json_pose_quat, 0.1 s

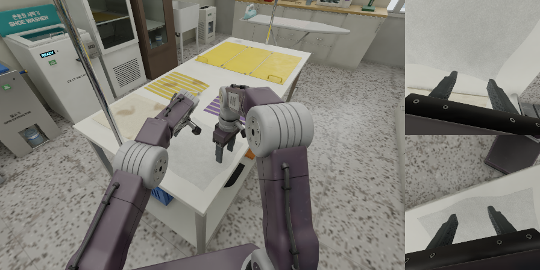R 477 -194 908, 0 0 -100, -63 78 0, 65. L 603 17 911, 35 30 -89, -63 78 1, 65. Camera 25 -17 1474, 70 -14 -70, -19 -98 0
{"right": {"position": [0.477, -0.194, 0.908], "rotation": [0.003, 0.332, -0.943, 0.001], "gripper": 0.065}, "left": {"position": [0.603, 0.017, 0.911], "rotation": [0.220, -0.323, 0.917, 0.084], "gripper": 0.065}}

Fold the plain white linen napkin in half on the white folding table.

{"right": {"position": [0.477, -0.193, 0.906], "rotation": [0.000, 0.336, -0.942, -0.001]}, "left": {"position": [0.605, 0.016, 0.908], "rotation": [0.227, -0.327, 0.914, 0.081]}}
